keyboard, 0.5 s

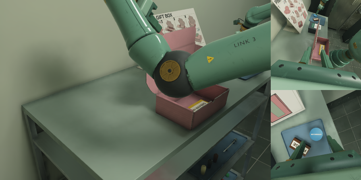R 536 402 1242, -17 95 25, 82 0 57, 74. L 52 158 728, 56 65 51, 69 -3 -72, 33. Base. Camera 1290, 0 45 89, 100 -1 0

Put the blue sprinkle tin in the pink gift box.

R> d1 f10 w5
